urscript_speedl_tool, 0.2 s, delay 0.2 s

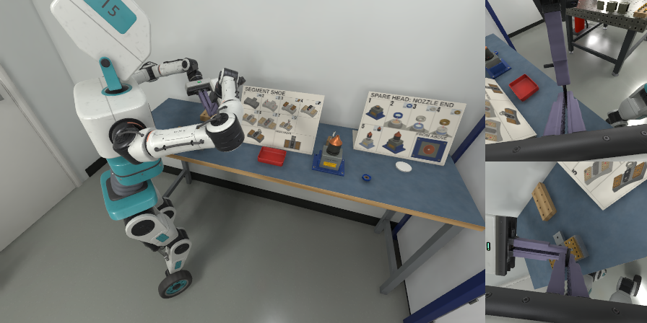R -134 527 940, -33 79 52, 41 62 -67, 6. L -151 554 967, 41 62 -67, -85 -1 -52, 6. Base. Camera 779, 0 67 75, 100 0 0

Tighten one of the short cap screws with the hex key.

speedl(in_tool([0.000, 0.000, 0.000, 0.00, 0.00, 0.00]), a=5) # right
rq_move(255) # right
speedl(in_tool([0.000, 0.000, 0.000, 0.00, 0.00, 0.00]), a=5) # left
rq_move(168) # left
set_base([0.000, 0.000, 0.00])
